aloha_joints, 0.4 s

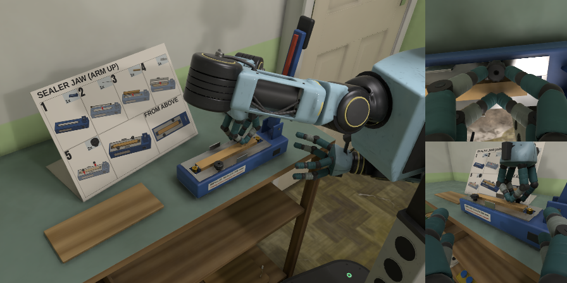R joints -28 12 -67 118 -66 -10 135, 206 196 92, 56 83 -2, 83 -56 1, 112, tips 19 -66 131, 19 66 131, -19 66 131, -19 -66 131. L joints -20 108 8 134 -86 69 -34, 341 305 84, 0 0 -100, 15 -99 0, 18, tips 19 17 131, 19 -17 131, -19 -5 127, -19 7 127. Torso joints 650. Base. Camera -430 750 757, 71 -33 -62, -39 -92 4
[-0.356, 1.893, 0.147, 2.333, -1.500, 1.203, -0.585, 0.16, 0.019, 0.017, 0.131, 0.019, -0.017, 0.131, -0.019, -0.005, 0.127, -0.019, 0.007, 0.127, -0.482, 0.201, -1.162, 2.063, -1.158, -0.169, 2.353, 1.00, 0.019, -0.066, 0.131, 0.019, 0.066, 0.131, -0.019, 0.066, 0.131, -0.019, -0.066, 0.131, 0.650, 0.000, 0.000, 0.000]

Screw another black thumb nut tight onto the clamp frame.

[-0.306, 1.852, 0.105, 2.319, -1.517, 1.241, -1.246, 0.03, 0.019, 0.002, 0.125, 0.019, 0.006, 0.120, -0.019, 0.005, 0.121, -0.019, -0.004, 0.121, -0.484, 0.201, -1.161, 2.064, -1.160, -0.167, 2.354, 1.00, 0.019, -0.066, 0.131, 0.019, 0.066, 0.131, -0.019, 0.066, 0.131, -0.019, -0.066, 0.131, 0.650, 0.000, 0.000, 0.000]
